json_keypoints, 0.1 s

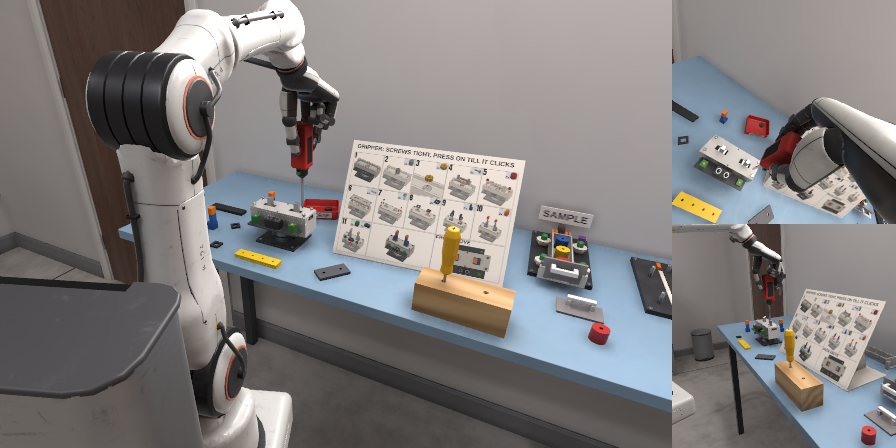R 611 -70 1101, 1 1 -100, 94 -35 1, 36, tips 22 36 176, 33 92 178, 9 93 177, -15 61 79, -31 59 72. Base. Camera -354 -218 1391, 89 6 -46, 8 -100 2
{"arm": {"points": [609.8, -71.7, 1221.0, 585.0, -60.6, 1100.9, 637.0, -80.2, 1101.2], "thumb": [21.8, 35.9, 176.3], "index": [32.5, 92.5, 177.9], "middle": [9.4, 93.1, 177.2], "ring": [-14.5, 61.1, 79.4], "little": [-31.3, 59.5, 71.8]}, "base": [0.0, 0.0, 0.000]}

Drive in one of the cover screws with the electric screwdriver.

{"arm": {"points": [610.6, -71.1, 1221.9, 592.2, -63.1, 1101.8, 630.3, -77.5, 1101.9], "thumb": [25.7, 73.2, 164.1], "index": [30.0, 71.4, 170.5], "middle": [7.8, 76.9, 170.9], "ring": [-14.9, 61.3, 78.9], "little": [-30.6, 59.4, 71.8]}, "base": [0.0, 0.1, 0.000]}
